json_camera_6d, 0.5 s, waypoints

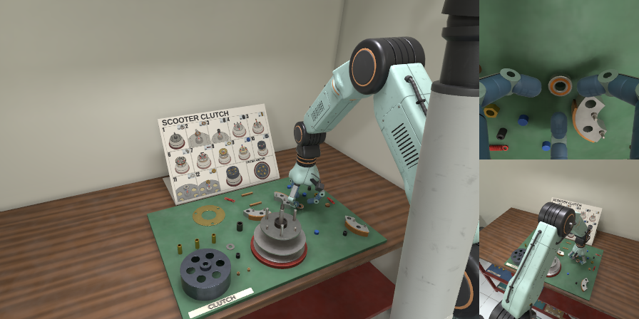R 204 142 1036, -1 88 48, -98 -10 16, 40, tips 0 -28 133, 24 14 132, -24 14 133. Base. Camera 654, 1 -88 -48
{"arm": {"position": [0.204, 0.142, 1.036], "rotation": [-0.190, 0.465, -0.864, -0.982, -0.100, 0.162], "gripper": 0.040, "thumb": [0.000, -0.028, 0.133], "index": [0.024, 0.014, 0.132], "middle": [-0.024, 0.014, 0.133]}, "base": [0.000, 0.000, 0.000]}

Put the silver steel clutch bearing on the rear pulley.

{"arm": {"position": [0.203, 0.163, 1.050], "rotation": [-0.190, 0.466, -0.864, -0.982, -0.101, 0.162], "gripper": 0.040, "thumb": [0.000, -0.028, 0.133], "index": [0.025, 0.014, 0.133], "middle": [-0.025, 0.014, 0.133]}, "base": [0.000, 0.000, 0.000]}
